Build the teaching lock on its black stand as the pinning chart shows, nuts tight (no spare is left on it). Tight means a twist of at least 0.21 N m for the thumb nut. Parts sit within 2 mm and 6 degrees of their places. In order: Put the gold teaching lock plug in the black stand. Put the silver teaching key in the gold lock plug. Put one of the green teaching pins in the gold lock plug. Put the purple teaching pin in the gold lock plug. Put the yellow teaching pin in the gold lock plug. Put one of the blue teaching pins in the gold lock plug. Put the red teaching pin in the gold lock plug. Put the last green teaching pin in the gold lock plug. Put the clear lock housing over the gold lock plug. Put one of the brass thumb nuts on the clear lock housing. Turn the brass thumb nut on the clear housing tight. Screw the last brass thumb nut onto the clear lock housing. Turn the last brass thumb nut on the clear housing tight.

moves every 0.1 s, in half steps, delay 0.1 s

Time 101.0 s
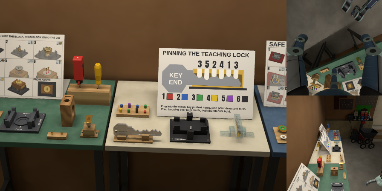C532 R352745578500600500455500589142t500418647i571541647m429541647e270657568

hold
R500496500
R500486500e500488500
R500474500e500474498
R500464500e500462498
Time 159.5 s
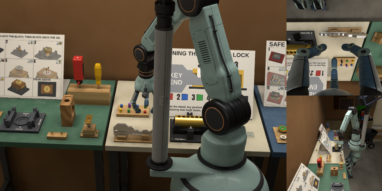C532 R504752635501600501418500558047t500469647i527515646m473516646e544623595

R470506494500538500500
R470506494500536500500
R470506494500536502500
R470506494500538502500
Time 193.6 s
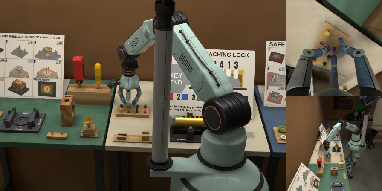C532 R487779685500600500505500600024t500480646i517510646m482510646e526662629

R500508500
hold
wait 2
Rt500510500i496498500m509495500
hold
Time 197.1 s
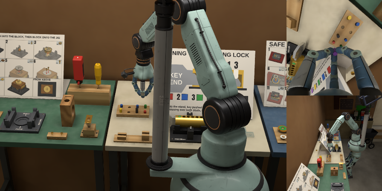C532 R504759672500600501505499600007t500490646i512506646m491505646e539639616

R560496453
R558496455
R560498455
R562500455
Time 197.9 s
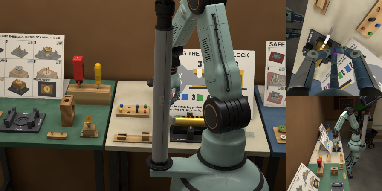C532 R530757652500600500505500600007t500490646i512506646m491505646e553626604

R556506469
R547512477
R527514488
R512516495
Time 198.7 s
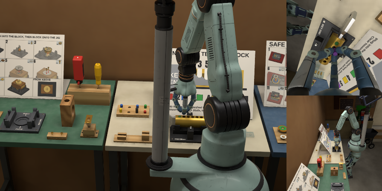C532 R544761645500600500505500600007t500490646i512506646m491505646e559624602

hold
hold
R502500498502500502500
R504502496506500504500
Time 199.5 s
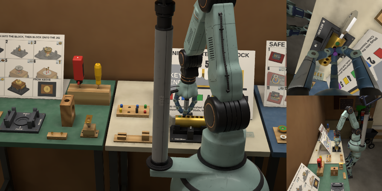C532 R545762644497600504505497600007t500490646i512506646m491505646e560624602

R500508500
R500508500
R500508500
R500506500
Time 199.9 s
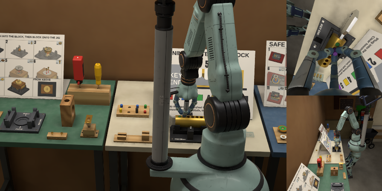C532 R545764644497600504505496600007t500490646i512506646m491505646e560624603

R500504500
hold
hold
R500502498t500506497i490495495m509496495
Rt500502499i496498498m503498498
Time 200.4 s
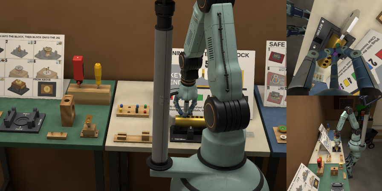C532 R545765644497600504505496600007t500490646i512506646m491505646e559625604

R500502500t500499500i501500500m499501500
Rt500497500i503501500m497502500
Rt500495500i504502500m496503500
Rt500492500i506504500m493504500
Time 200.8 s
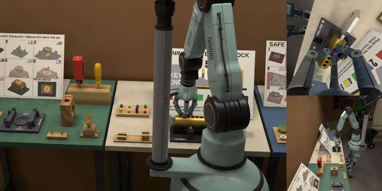C532 R545765644497600504505496600012t500488646i514507646m489506646e559625604

Ri504503500m495503500
Ri501501500
R498498500t500498501
R496488502
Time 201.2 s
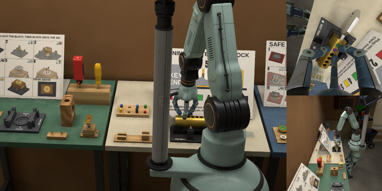C532 R545765644497600504505496600024t500481646i518510646m483510646e559625604

R490478505498500498500
R475476511
R457478522496500498500
R438484531496500498500
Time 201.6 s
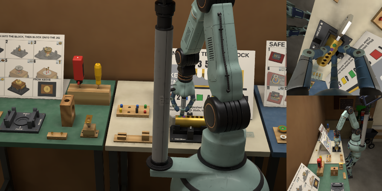C532 R541761646498600503505497600024t500480647i517510646m483510646e559624602

R424492538498500498500
R420500538498500498500
R418502537498500498500
R420502534
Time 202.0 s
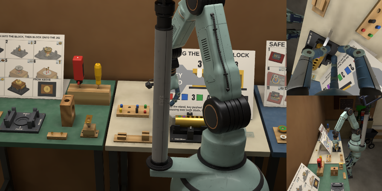C532 R525759654500600501505499600024t500480647i517510646m483510646e551627606

R420502534
R420504534
R418506537
R418510537
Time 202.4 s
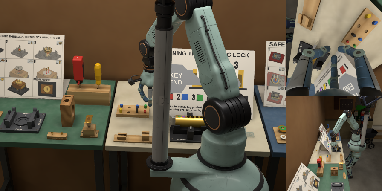C532 R508760662500600500505500600024t500480647i517510646m483510646e542633611

R422514534
R424520534
R424526536
R428536534
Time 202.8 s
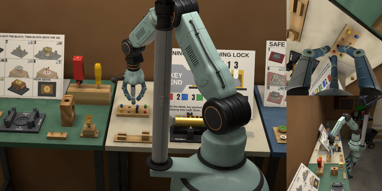C532 R490763669500600500505500600024t500480647i517510646m483510646e532643617

R434544530
R453550521
R475550511
R490544505
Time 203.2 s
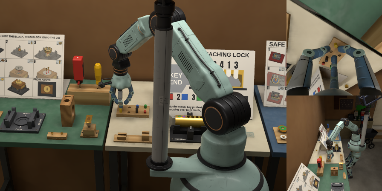C532 R478773675501600500505500600024t500480647i517510646m483510646e523655622

R498534502
R502522500
R502516498500500500500
R500510500
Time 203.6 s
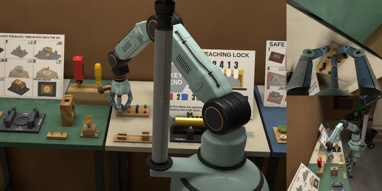C532 R478780675500600500505500600024t500480647i517510646m483510646e521661625

R500506500
R500502500
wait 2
R502500500t500506500i492496501m508496501
R502498500
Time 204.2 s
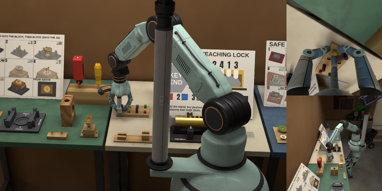C532 R477781675500600500505500600023t500480647i517509646m483510646e520662625

Ri496498500m504498500
Rt500506499i496498499m503498499
Rt500504498i495497497m505497497
Rt500508496i490494494m510494494
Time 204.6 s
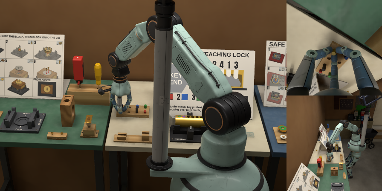C532 R478781675500600500505500600010t500487647i511507647m489507647e520661625

Rt500510494i486491491m515491491
Rt500509495m514492492
hold
Ri487493493
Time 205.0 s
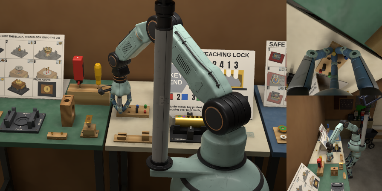C532 R478781675500600500505500600007t500488646i510505646m491506646e520661625

hold
R500494500
R502490500
R500486500
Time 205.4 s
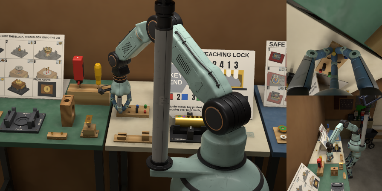C532 R478780675500600500505500600007t500488646i510505646m491506646e521661625

R500482500
R500476500
R502470500
R508460498
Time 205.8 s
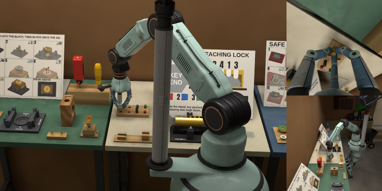C532 R478775675500600500505500600007t500488646i510505646m491506646e522659624

R516452493
R535448486
R555450477
R566460470
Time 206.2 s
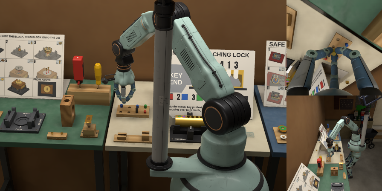C532 R484765673500600501505499600007t500488646i510505646m491506646e526650620

R572470468
R576478466
R576484466
R578490466
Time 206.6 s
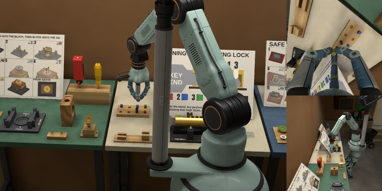C532 R499759666500600501505499600007t500488646i510505646m491506646e536638614

R578494468
R580498468
R580500468
R578500468
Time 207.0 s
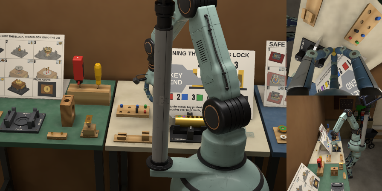C532 R517758658500600501505499600007t500488646i510505646m491506646e545631609

R580500468
R580500468
R580500470
R582500469
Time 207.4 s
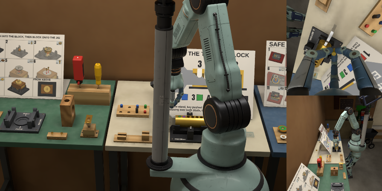C532 R534758651500600501505499600007t500488646i510505646m491506646e554626604

R580502470
R569506474
R555512481
R534516490
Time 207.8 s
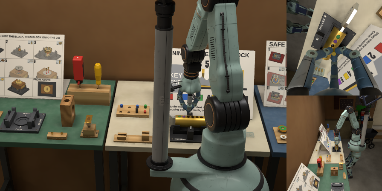C532 R550759645499600501505500600007t500488646i510505646m491506646e562623600

R514516495
R504512498
R502508498
R502504500
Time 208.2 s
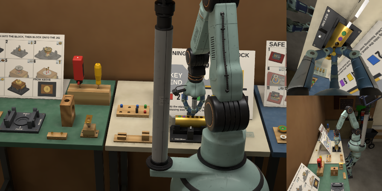C532 R554762644500600500505500600007t500488646i509505646m491506646e563623602

hold
hold
hold
R500502502494500500500t500508496i486493492m513492492
R500502504488500503500
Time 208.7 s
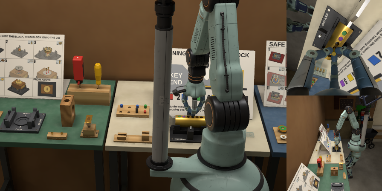C532 R554762644500600500505500600007t500488646i509505646m491506646e563624603

R500502504488500503500
R500504502492500502500
R500506502
R500508500
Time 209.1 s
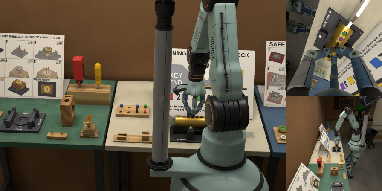C532 R554763645498600493505507600007t500487646i509505646m491505646e563625606

R500508500
R500508500
R500506500
R498504500
